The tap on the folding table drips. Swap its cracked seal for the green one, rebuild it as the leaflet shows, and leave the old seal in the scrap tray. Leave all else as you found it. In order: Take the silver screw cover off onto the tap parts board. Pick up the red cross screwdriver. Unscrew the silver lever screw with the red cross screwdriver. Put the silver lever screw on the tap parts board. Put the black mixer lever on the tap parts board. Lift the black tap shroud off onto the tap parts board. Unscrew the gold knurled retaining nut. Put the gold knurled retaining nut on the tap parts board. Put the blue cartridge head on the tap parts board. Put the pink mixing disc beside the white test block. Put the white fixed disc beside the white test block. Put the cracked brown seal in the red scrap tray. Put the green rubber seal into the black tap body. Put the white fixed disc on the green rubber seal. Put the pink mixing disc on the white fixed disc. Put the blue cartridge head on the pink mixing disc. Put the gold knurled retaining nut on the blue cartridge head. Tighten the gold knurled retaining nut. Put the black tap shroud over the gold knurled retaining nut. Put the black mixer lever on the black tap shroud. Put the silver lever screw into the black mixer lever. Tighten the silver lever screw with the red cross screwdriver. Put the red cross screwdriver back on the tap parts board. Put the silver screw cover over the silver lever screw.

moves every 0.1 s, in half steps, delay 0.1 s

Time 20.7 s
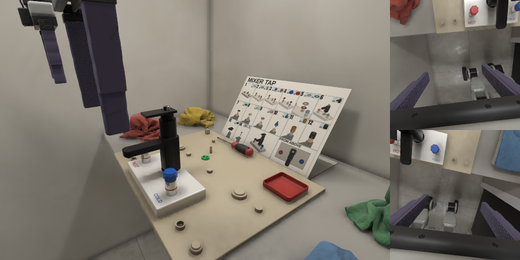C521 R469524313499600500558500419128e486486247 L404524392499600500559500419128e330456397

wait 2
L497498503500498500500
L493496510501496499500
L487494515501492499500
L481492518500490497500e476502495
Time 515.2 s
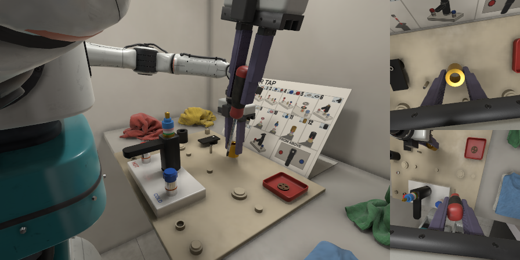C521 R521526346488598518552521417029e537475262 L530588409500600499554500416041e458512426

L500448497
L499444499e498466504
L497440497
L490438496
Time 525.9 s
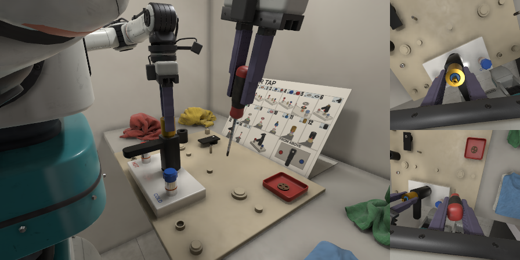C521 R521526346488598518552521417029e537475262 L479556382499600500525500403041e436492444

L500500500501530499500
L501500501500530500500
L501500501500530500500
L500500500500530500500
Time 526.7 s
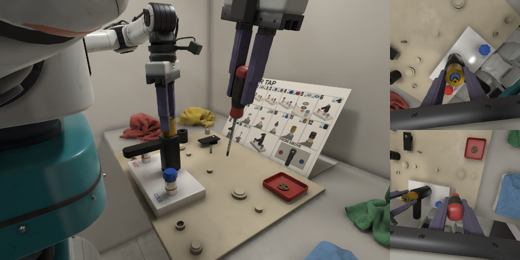C521 R521526346488598518552521417029e537475262 L479556383499600500479500402041e437494444

L500500500501530499500
L500500500501530499500
L501500501500526500500
L501500501500514500500
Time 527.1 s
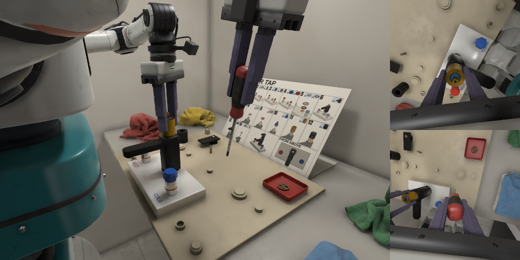C521 R521526346488598518552521417029e537475262 L479556383499600500457500410041e437495444

hold
hold
L500500500500510500500
L500500500501540499500
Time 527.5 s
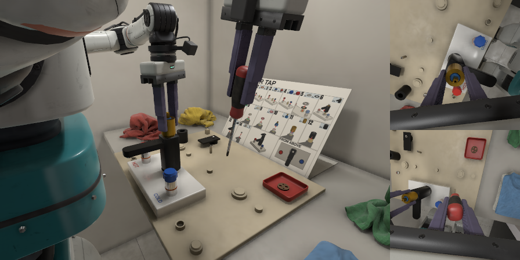C521 R521526346488598518552521417029e537475262 L479556383499600500453500412041e437495444

L500500500501566499500
L500500500500576500500
L500500500500578500500
L500500500501578499500
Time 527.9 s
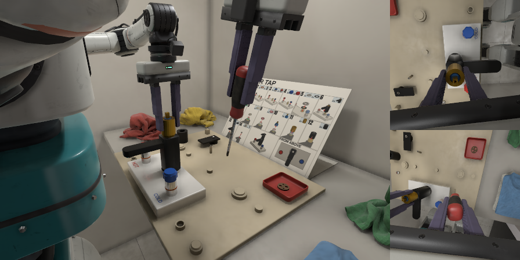C521 R521526346488598518552521417029e537475262 L479556383500600500417500445041e437497444

L501500501501578499500
L501500501500578500500
L501500501500578500500
L501500501501578499500
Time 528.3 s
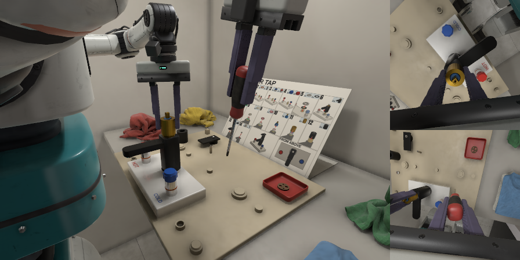C521 R521526346488598518552521417029e537475262 L480556383500600501400500501041e437499444

L501500501501578499500
L501500501500576500500
L501500501500576500500
L501500501500578500500
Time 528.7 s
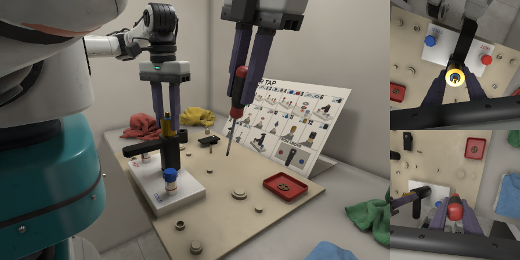C521 R521526346488598518552521417029e537475262 L480556383500600501418500557041e438500443

L501500501500578500500
L501500501500578500500
L501500501500578500500
L501500501500578500500
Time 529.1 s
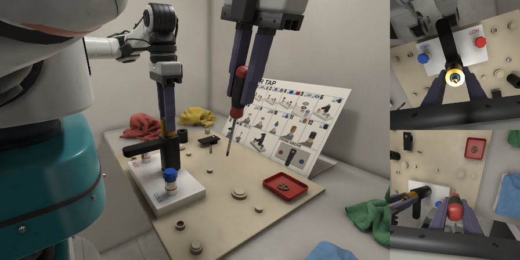C521 R521526346488598518552521417029e537475262 L480556383501600500464500593041e438502443

L501500501500578500500
L501500501501578499500
L501500501501578499500
L501500501500568500500
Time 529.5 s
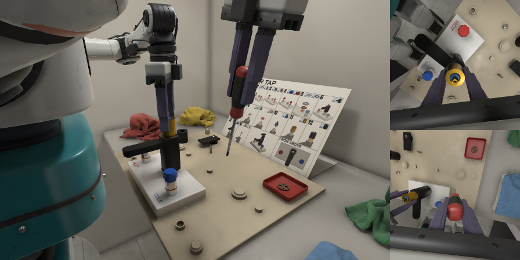C521 R521526346488598518552521417029e537475262 L480556382501600500523500597041e438504443

L501500501500538500500
hold
hold
L500500500500500500521
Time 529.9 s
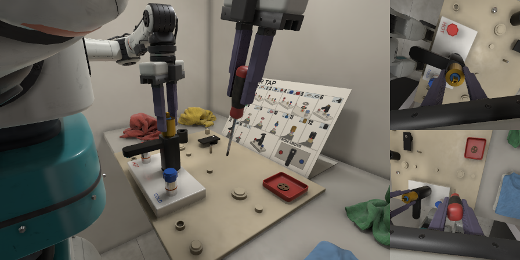C521 R521526346488598518552521417029e537475262 L480556382501600500546500589041e438504443

hold
hold
hold
hold
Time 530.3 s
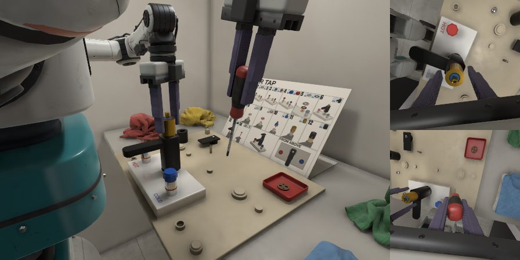C521 R521526346488598518552521417029e537475262 L480556382501600500546500589062e438504443

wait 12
L500500500500492500500
L500500500500470500500
L500500500500448500500
L501500499500440500500
